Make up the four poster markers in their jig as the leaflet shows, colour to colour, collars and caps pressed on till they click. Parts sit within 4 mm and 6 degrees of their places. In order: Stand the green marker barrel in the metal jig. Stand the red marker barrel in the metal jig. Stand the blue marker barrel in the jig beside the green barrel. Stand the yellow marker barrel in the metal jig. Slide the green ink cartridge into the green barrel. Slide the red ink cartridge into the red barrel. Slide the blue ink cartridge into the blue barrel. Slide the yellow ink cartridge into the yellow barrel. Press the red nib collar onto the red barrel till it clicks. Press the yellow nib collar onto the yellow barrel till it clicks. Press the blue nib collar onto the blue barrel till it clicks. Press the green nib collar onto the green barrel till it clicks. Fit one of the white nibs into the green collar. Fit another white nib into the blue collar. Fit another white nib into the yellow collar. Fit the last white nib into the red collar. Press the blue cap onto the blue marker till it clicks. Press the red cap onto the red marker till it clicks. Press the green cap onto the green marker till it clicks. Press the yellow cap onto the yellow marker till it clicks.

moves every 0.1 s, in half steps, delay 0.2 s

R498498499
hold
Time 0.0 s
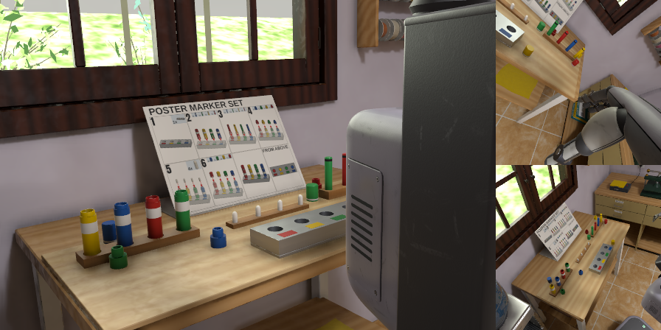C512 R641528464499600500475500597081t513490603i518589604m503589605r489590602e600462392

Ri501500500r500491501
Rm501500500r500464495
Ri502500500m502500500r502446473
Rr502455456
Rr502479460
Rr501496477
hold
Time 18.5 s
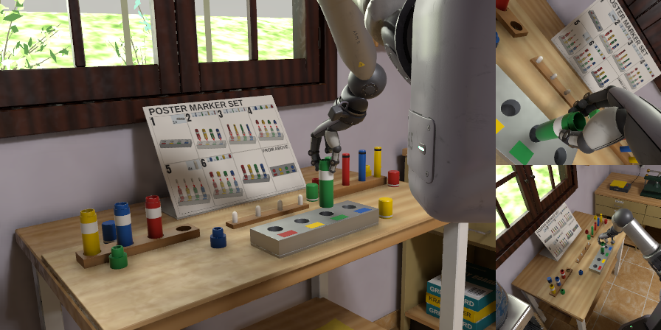C512 R539553491500600500440500580022t514521604i520555605m505556605r492536547e529451435

R500518496
hold
R499506497498500499500
hold
R499498497
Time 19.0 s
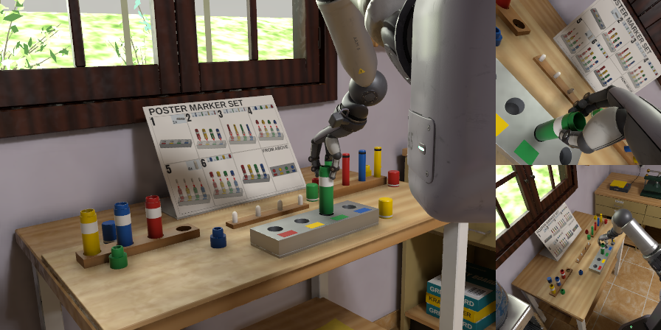C512 R539556490499600499440500580022t514521604i520555605m505556605r492536547e530453437

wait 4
R500498500
R500500500
R500504500
R500508500
R499510497
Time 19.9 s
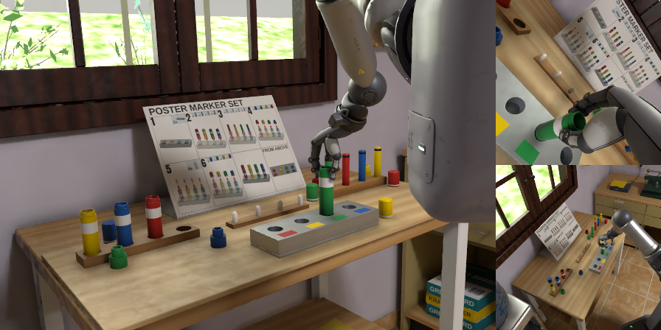C512 R539556490499600498440501580022t514521604i520555605m505556605r492536547e530453437

R499510497
R499510497
R499510497
R497512496
R497512496
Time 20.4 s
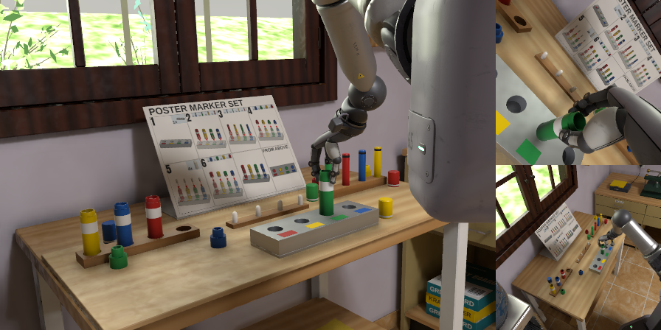C512 R539559491499600498440501580022t514521604i520555605m505556605r492536547e531455438

R499512497
R501510498
R501510498
R500510500
R498510499t500520494m500491497
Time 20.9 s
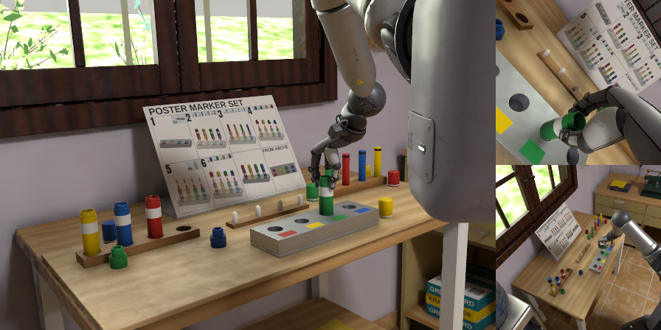C512 R539561490499600498440501580022t514521604i520555605m505556605r492536547e531457440

R498510499
R499510497
R501510498
R501512498
R498498499
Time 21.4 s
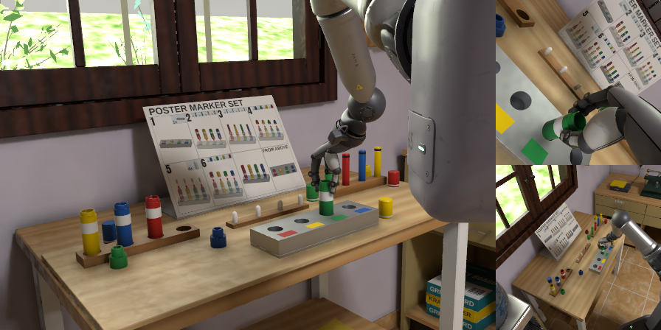C512 R539564491499600498440501580022t512521604i520555605m506556605r492536547e531458441

hold
hold
hold
hold
Rt503520494m499490496
